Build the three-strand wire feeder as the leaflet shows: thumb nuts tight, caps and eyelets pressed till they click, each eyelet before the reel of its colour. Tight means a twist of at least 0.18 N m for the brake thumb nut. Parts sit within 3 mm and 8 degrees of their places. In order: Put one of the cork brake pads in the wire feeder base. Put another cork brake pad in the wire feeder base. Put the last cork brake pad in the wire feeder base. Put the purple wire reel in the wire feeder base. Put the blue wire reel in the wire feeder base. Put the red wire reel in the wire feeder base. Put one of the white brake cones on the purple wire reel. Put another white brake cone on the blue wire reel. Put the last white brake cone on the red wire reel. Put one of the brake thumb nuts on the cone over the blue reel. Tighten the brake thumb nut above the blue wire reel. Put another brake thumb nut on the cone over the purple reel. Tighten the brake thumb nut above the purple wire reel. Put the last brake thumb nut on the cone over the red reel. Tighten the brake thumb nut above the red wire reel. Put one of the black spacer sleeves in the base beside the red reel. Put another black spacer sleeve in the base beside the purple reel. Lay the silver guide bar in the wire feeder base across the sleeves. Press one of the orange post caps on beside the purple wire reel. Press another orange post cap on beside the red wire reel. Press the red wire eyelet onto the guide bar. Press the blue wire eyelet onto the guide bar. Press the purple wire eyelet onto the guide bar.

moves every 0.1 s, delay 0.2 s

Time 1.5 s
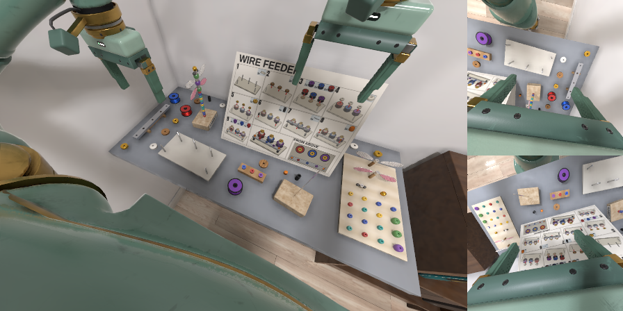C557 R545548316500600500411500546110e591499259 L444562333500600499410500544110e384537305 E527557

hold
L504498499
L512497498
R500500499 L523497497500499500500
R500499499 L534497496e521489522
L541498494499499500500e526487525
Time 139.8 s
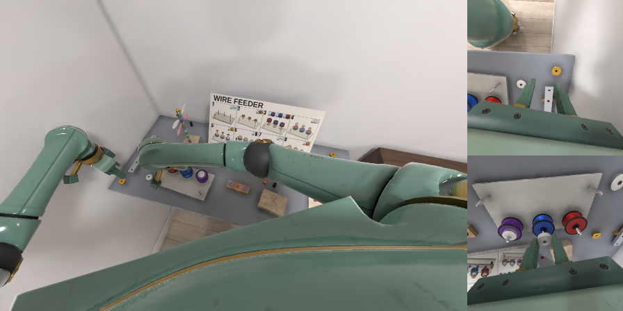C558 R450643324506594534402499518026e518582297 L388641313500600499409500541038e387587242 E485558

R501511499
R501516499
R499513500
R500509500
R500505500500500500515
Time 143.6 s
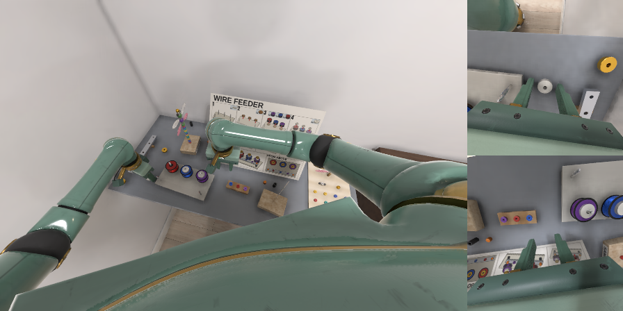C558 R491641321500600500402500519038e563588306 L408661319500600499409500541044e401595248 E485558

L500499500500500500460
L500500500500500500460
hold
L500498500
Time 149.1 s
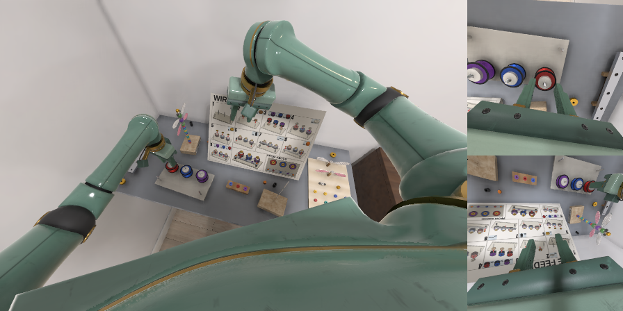C558 R507586337480596520402480496040e585562317 L433645328500600499409500541038e411593260 E485558

R537475526508490508500e529504482
R541479523508490508500e529506479
R544484520507490509500e529508476
R547493516507490509500e529510472
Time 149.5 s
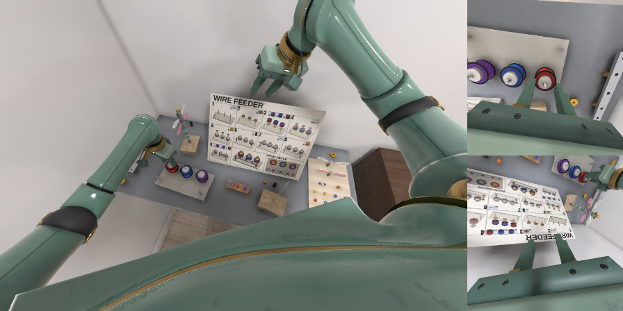C558 R522574350464590526407469479040e598563310 L433645328500600499409500541038e411594260 E485558

R549500511506490508500e528512468
R549508503505491507500e526512465
R549514497505491507500e524514462
R547520493505491506500e518517462
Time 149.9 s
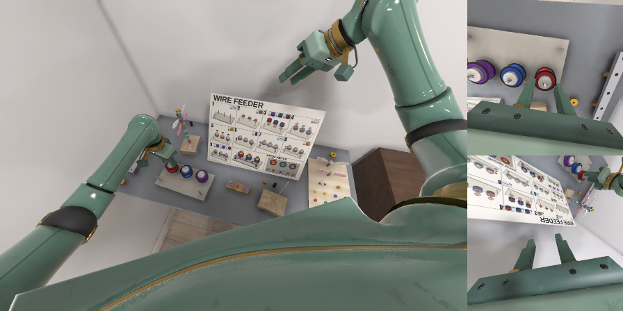C558 R542570357449581527417460462040e610567298 L433645328500600499409500541038e411594260 E485558

R545524490504492506500e511520465
R544526489503492506500e505521469
R542527488503491506500e501519474
R541528486503491506500e499516477
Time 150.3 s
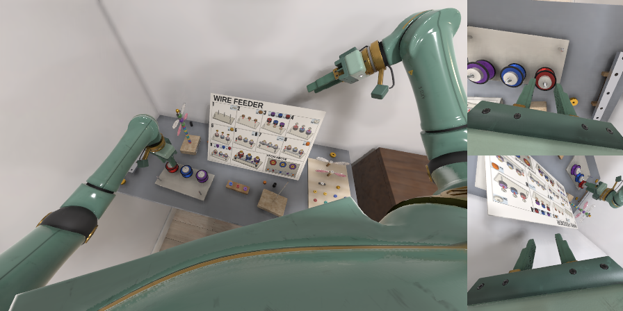C558 R563578354437573526427455448040e618574282 L433645328500600499409500541038e411594260 E485558

R541531484503491506500e498514480
R539533483503490506500e498511485
R535535483503490506500e498508490
R527537483503489507500e496507495
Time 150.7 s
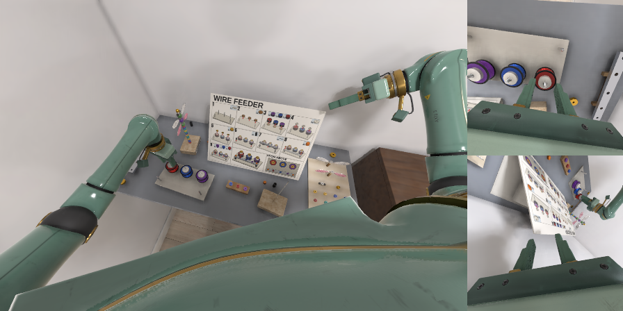C558 R582589348427565521439452437040e618582271 L433645328500600499409500541038e411594260 E485558

R517539483503488508500e494508500
R502539485503487508500e491510504
R489535487503487508500e488511507
R479527491502489507500e485512507
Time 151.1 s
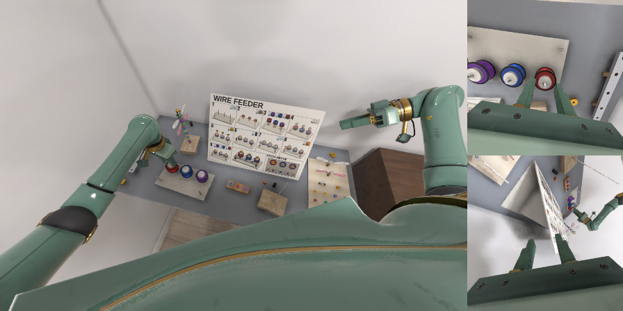C558 R595605341417554512456450425040e617585268 L433645328500600499409500541038e411594260 E485558

R475521494502491505500
R478514497501494503500
R485508498501497502500
R493503499
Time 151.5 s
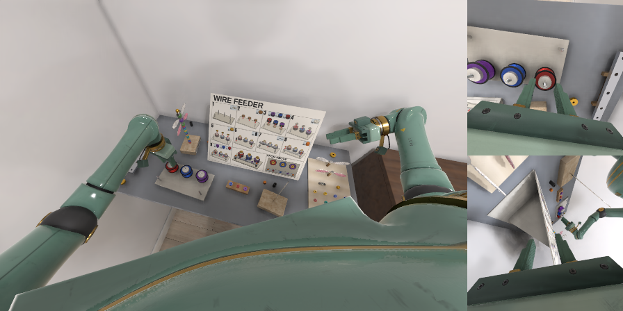C558 R588617337411545500475449417040e611590271 L433645328500600499409500541038e411594260 E485558

R498501499
hold
hold
R494503500
R488506500
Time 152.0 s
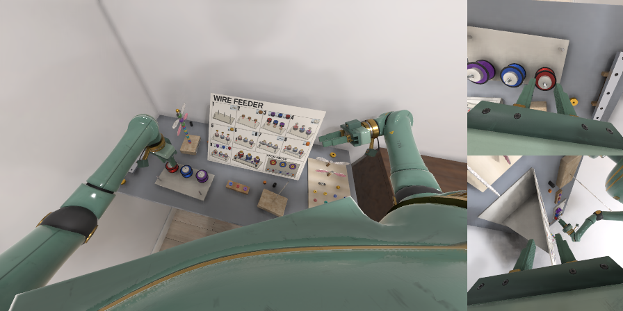C558 R584620337410543498478450416040e609592271 L433645328500600499409500541038e411594260 E485558

R484507499
R483508498
R482509498
R483508499
